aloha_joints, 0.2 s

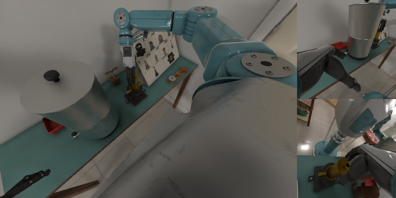R joints 90 56 -85 87 122 -94 -102, 437 -289 186, 0 1 -100, -68 74 1, 74, tips 15 2 124, 22 91 125, 4 91 125. L joints -25 57 15 137 86 -50 16, 313 205 152, -22 -63 -75, -94 33 0, 96, tips 15 12 123, 21 -106 124, 4 -106 125. Torso joints 269. Base. Camera 129 -52 569, 35 -40 -85, -76 -65 0
[-0.434, 0.994, 0.260, 2.394, 1.502, -0.871, 0.282, 1.00, 0.015, 0.012, 0.123, 0.021, -0.106, 0.124, 0.004, -0.106, 0.125, 1.569, 0.983, -1.487, 1.522, 2.125, -1.646, -1.773, 0.77, 0.015, 0.002, 0.124, 0.022, 0.091, 0.125, 0.004, 0.091, 0.125, 0.269, 0.000, 0.000, 0.000]

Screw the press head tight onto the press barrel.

[-0.433, 0.993, 0.256, 2.393, 1.500, -0.869, 0.281, 1.00, 0.015, 0.012, 0.123, 0.021, -0.106, 0.124, 0.004, -0.106, 0.125, 1.593, 0.900, -1.517, 1.472, 2.084, -1.777, -1.960, 0.60, 0.015, 0.012, 0.124, 0.022, 0.081, 0.125, 0.004, 0.081, 0.125, 0.270, 0.000, 0.000, 0.000]
